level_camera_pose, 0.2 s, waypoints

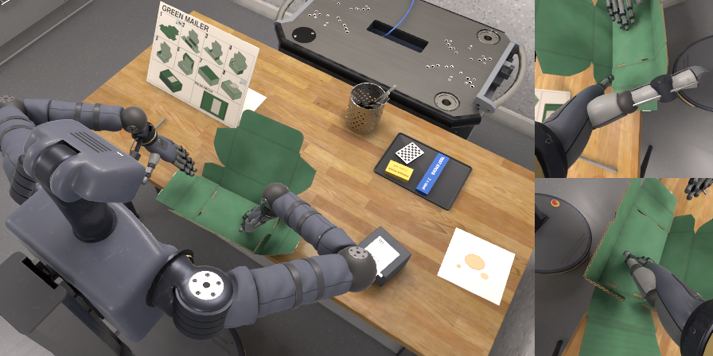R 7 1277 640, 33 91 -26, -70 42 58, 28, tips 55 104 74, 26 140 101, 5 154 100, -18 145 97, -40 123 85. L -333 1222 839, -35 94 0, -94 -35 -2, 96, tips 123 -3 33, 27 -146 94, 5 -155 101, -18 -145 98, -39 -123 85. Base. Camera 2063, 0 83 55, 100 0 0
R502819410533591474430542558028t500500500i500500500m500500500r500500500l500500500 L417805460465594500406465498096t500500500i500500500m500500500r500500500l500500500 B500500500

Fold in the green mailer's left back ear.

R502821409536588470432547556026i500503496m498494507r500499501l500501500 L425812480459591489413458476096t500502498m500498497r500500501l499500500
